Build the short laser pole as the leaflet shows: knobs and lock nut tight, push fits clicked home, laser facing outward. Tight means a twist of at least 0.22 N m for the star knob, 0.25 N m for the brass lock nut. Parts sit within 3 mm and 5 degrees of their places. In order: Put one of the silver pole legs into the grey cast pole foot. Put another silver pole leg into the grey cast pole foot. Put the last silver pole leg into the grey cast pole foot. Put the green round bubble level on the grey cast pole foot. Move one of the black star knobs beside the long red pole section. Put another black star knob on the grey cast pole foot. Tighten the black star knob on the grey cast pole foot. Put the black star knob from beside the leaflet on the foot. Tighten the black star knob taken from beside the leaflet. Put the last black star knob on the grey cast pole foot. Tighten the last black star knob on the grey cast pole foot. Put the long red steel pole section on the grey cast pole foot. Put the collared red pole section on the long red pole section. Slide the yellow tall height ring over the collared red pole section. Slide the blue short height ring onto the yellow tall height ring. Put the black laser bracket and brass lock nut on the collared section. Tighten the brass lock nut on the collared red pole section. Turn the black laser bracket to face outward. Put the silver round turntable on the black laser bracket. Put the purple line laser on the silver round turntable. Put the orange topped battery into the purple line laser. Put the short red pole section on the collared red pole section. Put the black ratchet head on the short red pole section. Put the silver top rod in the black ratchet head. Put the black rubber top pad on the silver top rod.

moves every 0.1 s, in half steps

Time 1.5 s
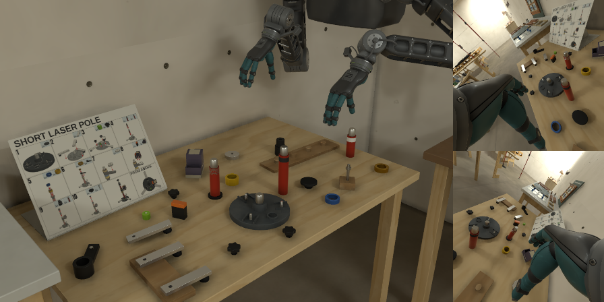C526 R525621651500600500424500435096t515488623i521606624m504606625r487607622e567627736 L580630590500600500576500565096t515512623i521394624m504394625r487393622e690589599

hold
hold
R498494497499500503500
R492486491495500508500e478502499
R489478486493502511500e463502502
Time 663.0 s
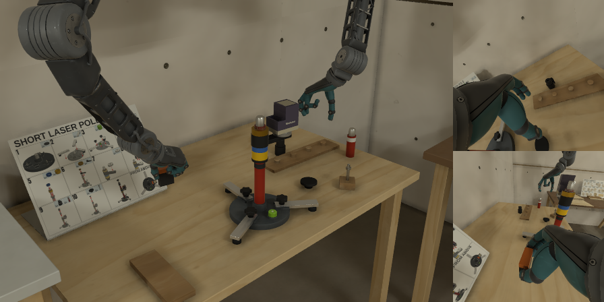C526 R453658557478588541588500548037t514520624i523572626m506572625r490542556e420543478 L571643628500600500580500440074t515498625i524408626m506408625r490460566e603522658

R516464511500508500500 L500498500
R523448518500512500500
R529436524499514498500
R533432527500516500500
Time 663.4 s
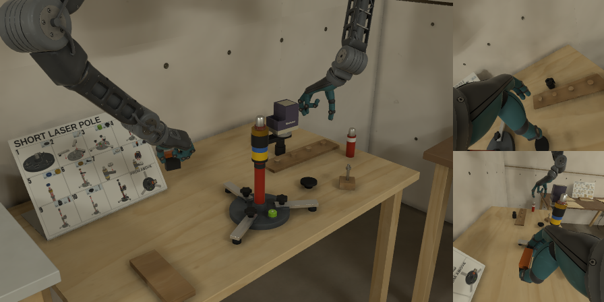C526 R459646561482588543592500539037t514520624i523572626m506572625r490542556e411540479 L571643628500600500580500440074t515498625i524408626m506408625r490460566e603522658

R535432525500516500500
R536432524500516500500
R536434527500516500500
R536434527500516500500
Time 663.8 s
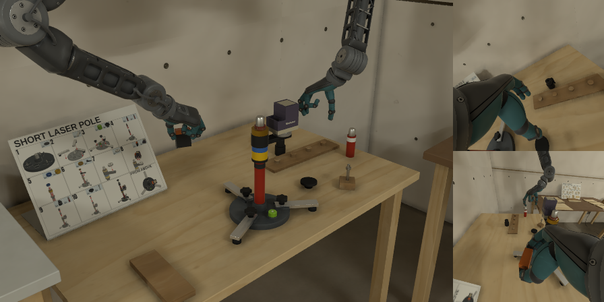C526 R467631567487588545596501528037t514520624i523572626m506572625r490542556e399538484 L571643628500600500580500440074t515498625i524408626m506408625r490460566e603522658

R539438528500518500500
R537450526499522498500t502515497r500501499
R536462527499526498500
R534472524499526498500
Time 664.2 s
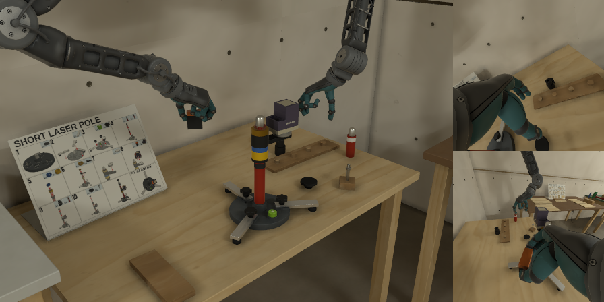C526 R475621573495589546599500511037t514520624i523572626m506572625r490543555e391541492 L571643628500600500580500440074t515498625i524408626m506408625r490460566e603522658

R534478521499526498500m500493499
R533482519497526499500
R533482522499526498500e493532542
R534482521500526500500e498532542
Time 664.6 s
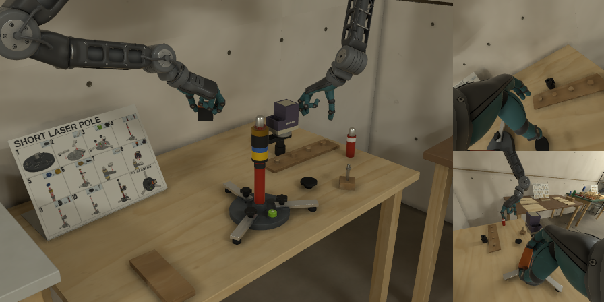C526 R483617577504589545600500491037t515520624i523572626m507572626r490543555e388548502 L571643628500600500580500440074t515498625i524408626m506408625r490460566e603522658

R536480520500526500500e498532546
R535480523502526499500e498532550
R533480522502526499500e499532552
R533482519500526500500e502532553
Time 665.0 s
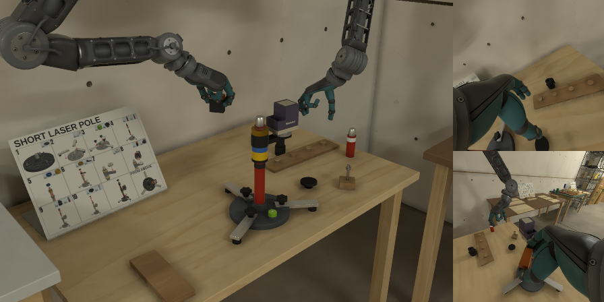C526 R491613582513589544596500472037t515520624i523572626m507572626r490543555e388555512 L571643628500600500580500440074t515498625i524408626m506408625r490460566e603522658

R534486517500528500500e504532556
R533488515500528500500
R533488515497526499500
R533490515497526499500
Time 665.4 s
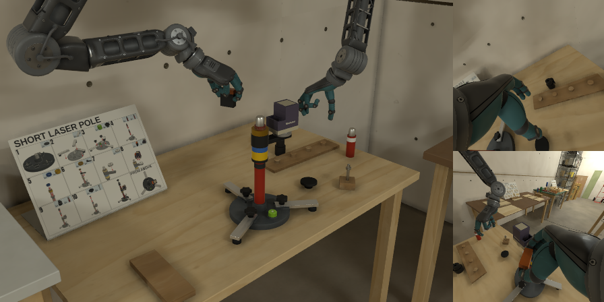C526 R499610585522589540588500453037t515520624i523572626m507572626r490543555e389561525 L571643628500600500580500440074t515498625i524408626m506408625r490460566e603522658

R533492515498526501500
R532492513500526500500
R533492512500526500500
R533492512500526500500
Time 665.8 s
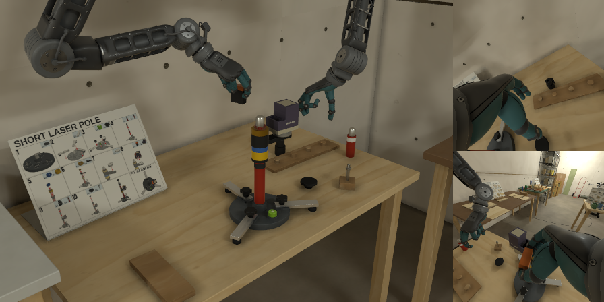C526 R506608587529589535577500436037t515520624i523572626m507572626r490543555e393566539 L571643628500600500580500440074t515498625i524408626m506408625r490460566e603522658

R533492512499526498500e525516555
R536494508501526497500
R542496500502524499500
R550502483502520499500
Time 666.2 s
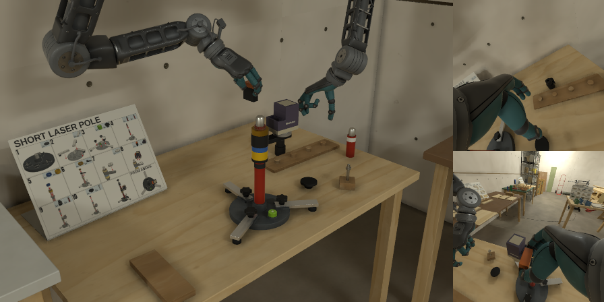C526 R515607588536588530564500423037t515520624i523572626m507572626r490543555e399570551 L571643628500600500580500440074t515498625i524408626m506408625r490460566e603522658

R557508462499516498500
R559516451500512500500
R553524453500510500500e543520494
R539526464
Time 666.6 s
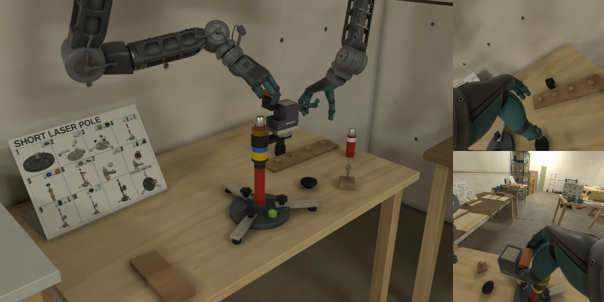C526 R527612578539588526557500418037t515520624i523572626m507572626r490543555e408574553 L571643628500600500580500440074t515498625i524408626m506408625r490460566e603522658

R524524478500502500500
R511516491
hold
hold
hold
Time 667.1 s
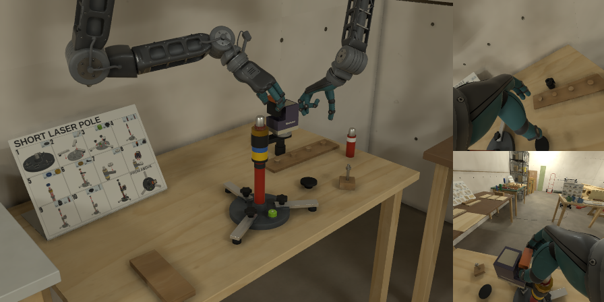C526 R529614576539588526556500417037t515520624i523572626m507572626r490543555e411575552 L571643628500600500580500440074t515498625i524408626m506408625r490460566e603522658

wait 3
R501502502502502499500
R504506502502502496500
R507508503
R506510501501500497500
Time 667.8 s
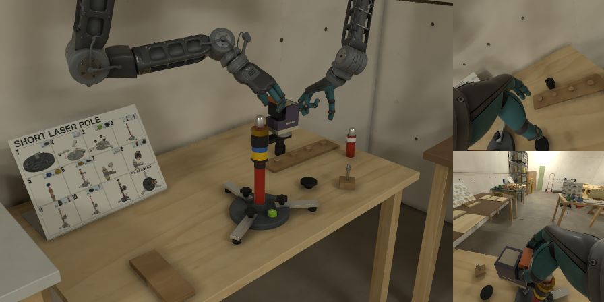C526 R530616577540587527556500417037t515520624i523572626m507572626r490543555e411575552 L571643628500600500580500440074t515498625i524408626m506408625r490460566e603522658

R503510501
R499510498
R499506498
R500506500
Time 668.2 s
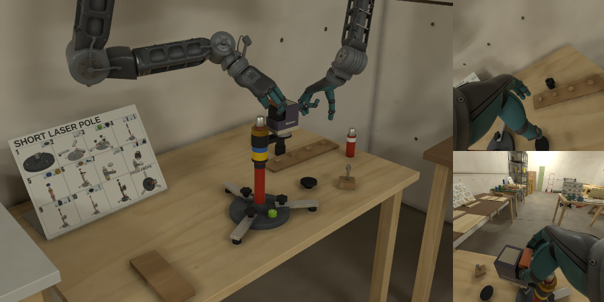C526 R530617577541587527555500417037t515520624i523572626m507572626r490543555e411575552 L571643628500600500580500440074t515498625i524408626m506408625r490460566e603522658

R500506500
R500506500
R500508500
R501506502
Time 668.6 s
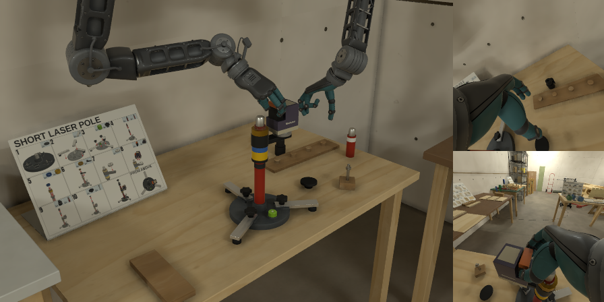C526 R530619577541587527556500417037t515520624i523572626m507572626r490543555e411575552 L571643628500600500580500440074t515498625i524408626m506408625r490460566e603522658

R501504502
R498506501
R498508501
R498508501
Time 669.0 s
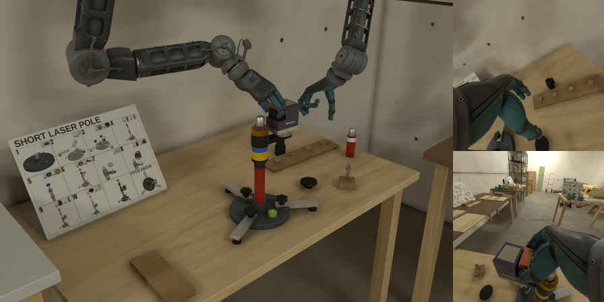C526 R530620577541587527555500417037t515520624i523572626m507572626r490543555e411575552 L571643628500600500580500440074t515498625i524408626m506408625r490460566e603522658

R500498500
hold
hold
hold
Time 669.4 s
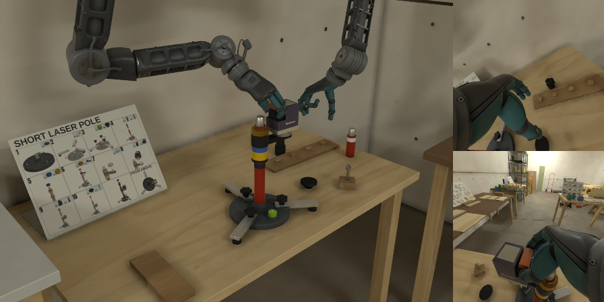C526 R530620577541587527555500417037t515520624i523572626m507572626r490543555e411575552 L571643628500600500580500440074t515498625i524408626m506408625r490460566e603522658

hold
hold
R499498503t500509499i500495499m499495499
Rt500502500i500499500m500499500
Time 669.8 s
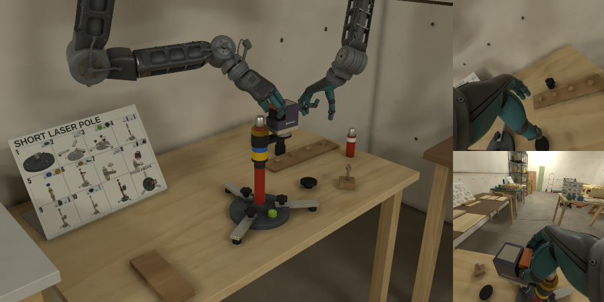C526 R530620577541587527555500417038t514520624i524572626m506573626r490543555e411575552 L571643628500600500580500440074t515498625i524408626m506408625r490460566e603522658

Rt500499500i500502500m500502500
Rt501497500i500504500m500504500
Rt501494500i500507500m500508500r500499501
Rt501494500i500507500m500507499r500499505
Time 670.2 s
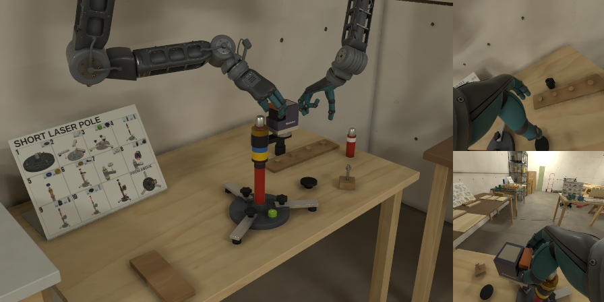C526 R530620577541587527555500417049t515515624i524578626m506579626r490543556e411575552 L571643628500600500580500440074t515498625i524408626m506408625r490460566e603522658

Rt500497500i500504500m500504499r500497506
Rm500500499r500498507
Rr500499505
Rr500500504
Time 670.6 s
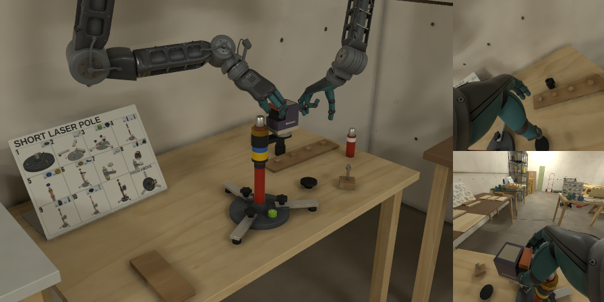C526 R530620577541587527555500417052t515513624i524581626m506581625r490540564e411575552 L571643628500600500580500440074t515498625i524408626m506408625r490460566e603522658

hold
hold
R502490499499500503500r500500501
R502480499499498506500
R503484501
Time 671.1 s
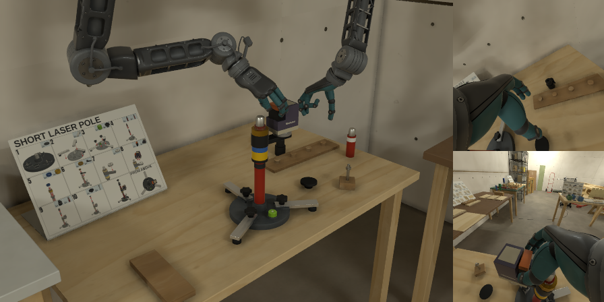C526 R530618577539588527556500417052t515513624i524581626m506581625r490540566e411575553 L571643628500600500580500440074t515498625i524408626m506408625r490460566e603522658

hold
hold
hold
Rt500505500i500495500m500495500
hold
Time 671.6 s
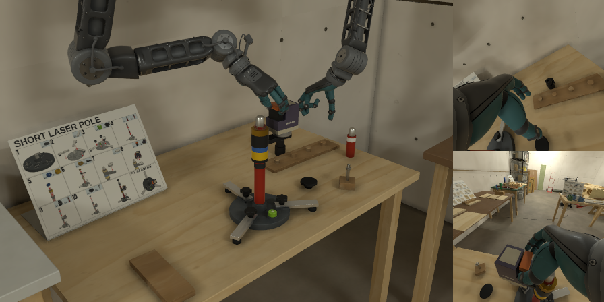C526 R531617577539588527556501417047t515516624i524578626m506578625r490540566e412575553 L571643628500600500580500440074t515498625i524408626m506408625r490460566e603522658

Rt500505500i500495499m500495500
Rt500504500i500494499m500495500
Rt500504500i500495500m500495500
Rt500499500i500496500m500495500
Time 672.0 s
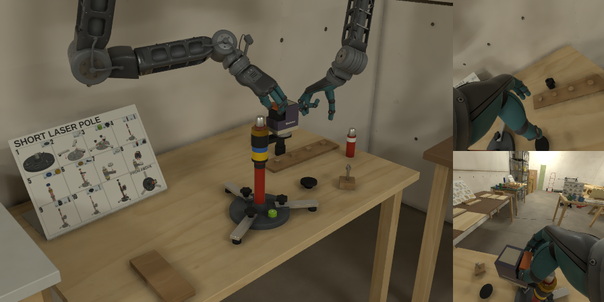C526 R531617577539588527556500417040t515519625i524573625m506573625r490540566e412575553 L571643628500600500580500440074t515498625i524408626m506408625r490460566e603522658

Rt500504499i500499500m500499499
Rt501513498i499496499m500496498r500500497
Rt502521495i499493498m500493497
Ri499492498m500491497r500500497
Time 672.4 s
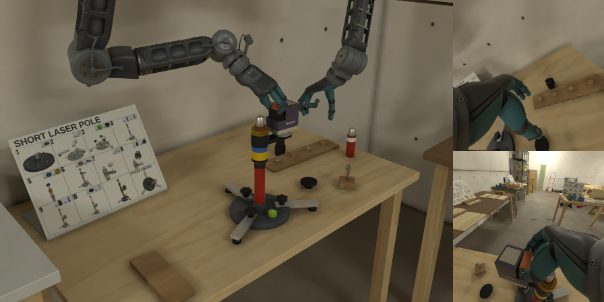C526 R531617577539588527556501417037t515521624i523573625m507573625r490540563e412575553 L571643628500600500580500440074t515498625i524408626m506408625r490460566e603522658

Rt501520495i499490498m499490497r500500497
Rt501519496m499489497r500500497
R500504500r500500497
R502508499r500500497
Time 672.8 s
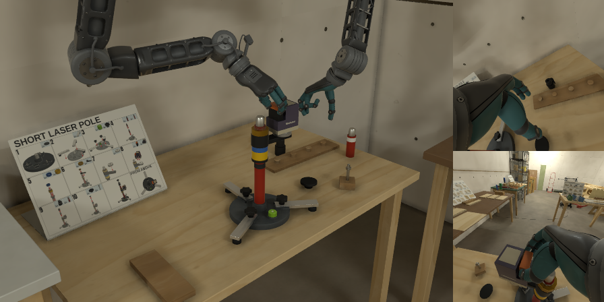C526 R531618577539588527556500417037t515521624i523573625m506572625r490540560e412575553 L571643628500600500580500440074t515498625i524408626m506408625r490460566e603522658

R499510498
R499510498r500501498
R500512500
R500512500
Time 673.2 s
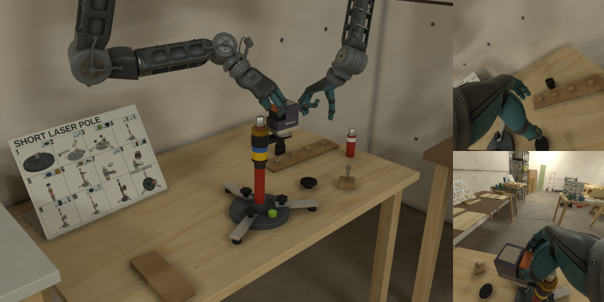C526 R531619577539588527556501417037t516520624i523572625m506572625r490541557e412575553 L571643628500600500580500440074t515498625i524408626m506408625r490460566e603522658

R500512500m500491497r500501499
R500514500
R500516500
R498516501t499520495m500492498r500501499
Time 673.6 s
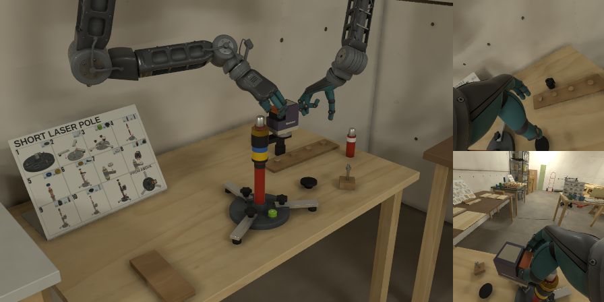C526 R531620577539588527556500417037t516520624i523572625m506572624r490542557e412575553 L571643628500600500580500440074t515498625i524408626m506408625r490460566e603522658

hold
R499512498
hold
R500500500500500500500
hold
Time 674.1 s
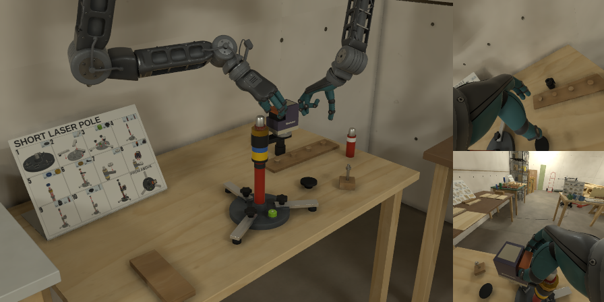C526 R531620577539588527556500417037t516520624i523572625m507572625r490543556e412575553 L571643628500600500580500440074t515498625i524408626m506408625r490460566e603522658

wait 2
Rt498520495i500491498
hold
R500502500498500501500
R500500500
R500498500
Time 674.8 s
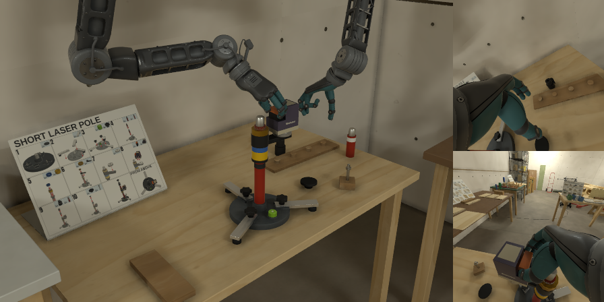C526 R531620577539588526556500417037t516520624i524572625m507572625r490543556e412575553 L571643628500600500580500440074t515498625i524408626m506408625r490460566e603522658

hold
R499496498
hold
R500494500
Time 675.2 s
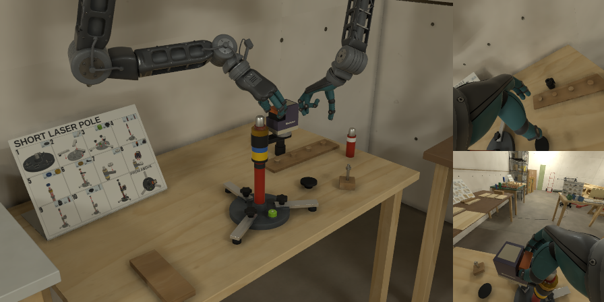C526 R531620577539588526556500417037t515520624i524572625m507572625r490543556e412575553 L571643628500600500580500440074t515498625i524408626m506408625r490460566e603522658

hold
hold
hold
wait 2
R502492499
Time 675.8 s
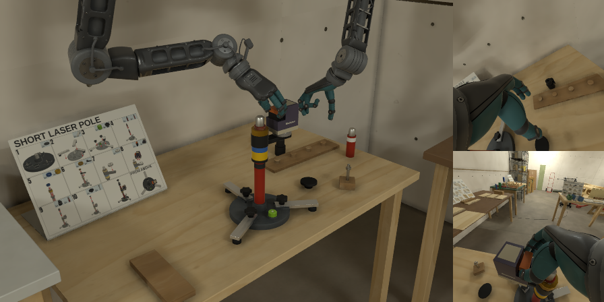C526 R531620577539588526556500417037t515520624i524572625m507572625r490543556e412575553 L571643628500600500580500440074t515498625i524408626m506408625r490460566e603522658

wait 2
Rt500519496
Rt500509498i500496499m500496499
Rt500499500i500501500m500501500
Rt500498500i500503500m500502500
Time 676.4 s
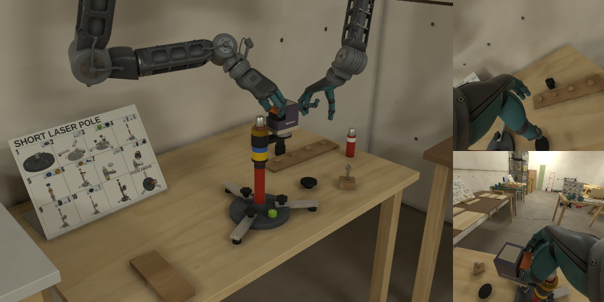C526 R531619577539588526556500417039t514519624i524573625m507573625r490543556e412575553 L571643628500600500580500440074t515498625i524408626m506408625r490460566e603522658

Rt500496500i500505500m500504500
Rt501493500i500509500m500509500r500499503
R497502499t501493500r500498506
Rt501496500r500497507
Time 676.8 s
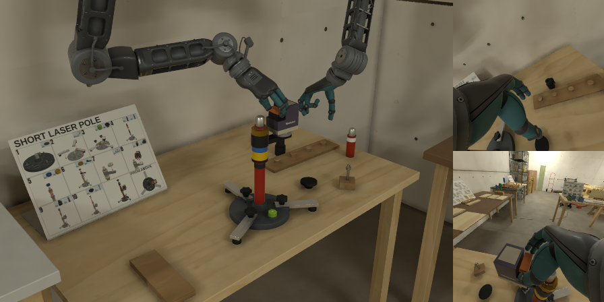C526 R531619577539588526556500417054t514512624i524581625m507581625r490542559e412575553 L571643628500600500580500440074t515498625i524408626m506408625r490460566e603522658

Rr500499505
Rr500500504
Rr500500503
hold
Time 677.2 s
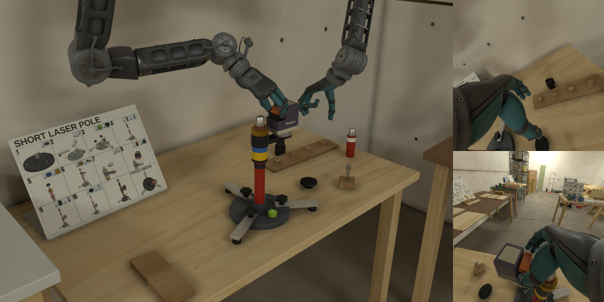C526 R531619577539588526556500417057t515511624i524582625m507583625r490540565e412575553 L571643628500600500580500440074t515498625i524408626m506408625r490460566e603522658

hold
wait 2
R500502500
R500504500
hold
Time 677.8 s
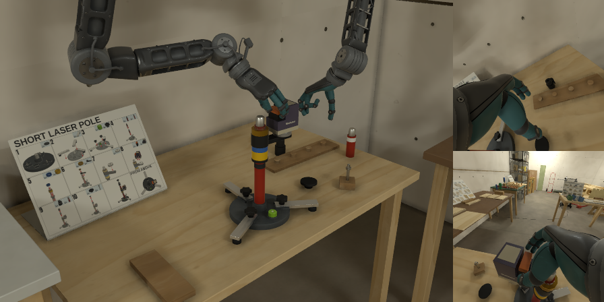C526 R531620577539588526556500417057t515511624i524582625m507583625r490540566e412575553 L571643628500600500580500440074t515498625i524408626m506408625r490460566e603522658

hold
hold
R490480495498498501500 L500512504500492500500t500490500i500509500m500510500
R475460490498496504500 L503524508500484500500t500497500i500501500m500502500
R449454487494488506500 L502538511500474500500t500491500i499503500m500504499r500500498
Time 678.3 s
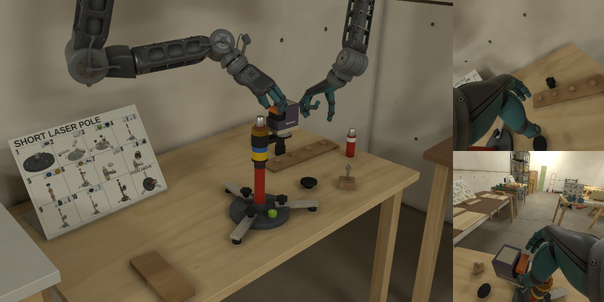C526 R528615575538589526557500418057t515511624i524582625m507583625r490540566e409575552 L571646629500600500584500445063t516492625i524413626m506414626r490460566e603523658

R428454483490482511500e444480455 L501546513500468500500t499497500i500504500m500505500r499500500
R412466479487476513500 L501550516500466500500i500503500m500505500r500500501
R409480479487474513500 L506548517500468500500t500499500i500504500m500504501r500500501
R408492477486472511500 L504538514499474498500i500501500m500501500
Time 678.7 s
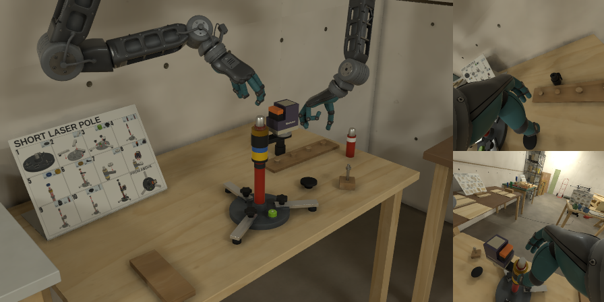C526 R510608571526594524570499429057t515511624i524582625m507583625r490540566e396568541 L572656632500600500594500467057t515489625i524416626m506418625r490460566e602528657

R410500473486470508500 L501526509499482498500t501490499i500505499m500505499r500500498
R411512471485470507500e440438415 L499512503t500498500i500501500m500502500r500500499
R413520467485470507500 L500504500500498500500t500501500i500501500m500499500r500500501
R415524466486470504500 Lr500500501
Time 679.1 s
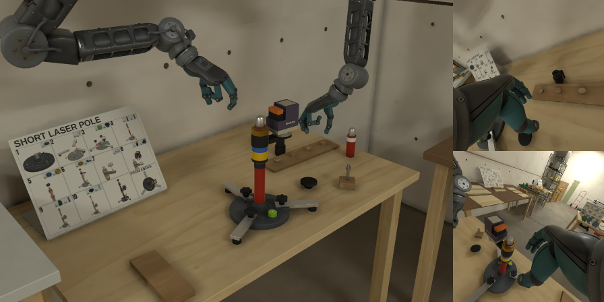C526 R490610565516597517585496447057t515511624i524582625m507583625r490540566e382555523 L572660633500600500597500475051t515485625i524418626m506420625r490460566e601530657

R412526465486468504500
R411524466487468506500
R415522466487468506500
R416524467487470506500
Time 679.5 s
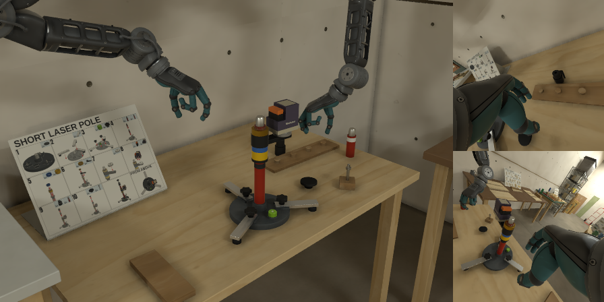C526 R471615557509599510595494469057t515511624i524582625m507583625r490540566e374535508 L572660633500600500597500475054t515487625i524418626m506419625r490460566e601530657

R416526467488470507500
R415524466488468507500
R417524465488470507500
R432520474493476507500
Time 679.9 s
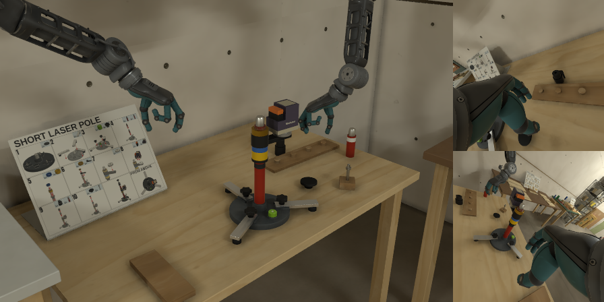C526 R452620549503600502600498493057t515511624i524582625m507583625r490540566e372519499 L572660633500600500597500475054t515487625i524418626m506419625r490460566e601530657

R452514483494484506500
R476508491498492504500
R492504498
hold
